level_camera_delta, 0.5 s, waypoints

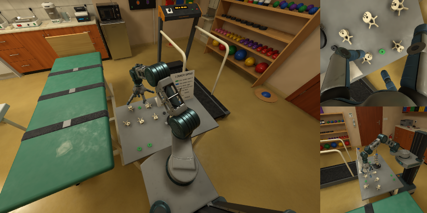R -165 696 638, 1 100 -1, -56 1 83, 70, tips 0 -45 157, 124 0 138, 0 44 158, -124 0 138. Base. Head -22 52. Camera 858, 0 78 62, 100 0 0

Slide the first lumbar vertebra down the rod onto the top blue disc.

R509595516501503501501t500500500i500500500m500501500r500500500 B500500500
